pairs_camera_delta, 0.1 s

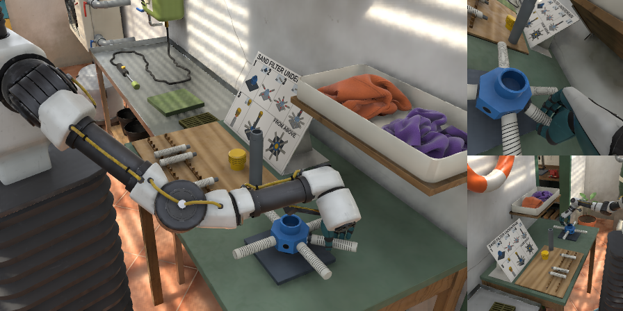R 234 209 1113, 6 82 58, 26 -57 78, 18, tips 16 30 124, 21 63 125, 4 63 125, -12 62 120, -27 60 109. Base. Camera 832, -1 -85 -53

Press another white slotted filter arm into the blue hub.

position x=-7 y=-1 z=+3 rotation rx=+0.0 ry=+0.4 rz=+0.3 grip=-15 thumb thumb_x=+0 thumb_y=+21 thumb_z=-7 index index_x=-1 index_y=-12 index_z=-4 middle middle_x=+0 middle_y=-5 middle_z=-2 ring ring_x=+0 ring_y=-2 ring_z=-1 little little_x=+0 little_y=+0 little_z=+0 | base forward=+0 left=+0 turn_left=+0.0
